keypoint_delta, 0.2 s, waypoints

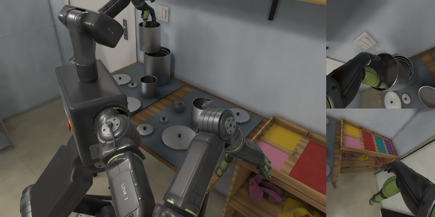R 226 540 457, 0 100 0, 98 0 18, 96, tips 15 -12 123, 21 106 124, 4 106 125, -13 107 122, -28 104 102. L -71 444 1386, 0 100 0, -54 0 -84, 82, tips 17 -5 127, 24 -106 124, 6 -98 128, -10 -40 66, -21 -39 60. Base. Camera 1611, 1 59 81, 100 -2 0

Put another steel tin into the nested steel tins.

R500500500500500500500500500 L530503514490500490510500510t505548479i502493497m496462485r500500500l501500500 B500500500
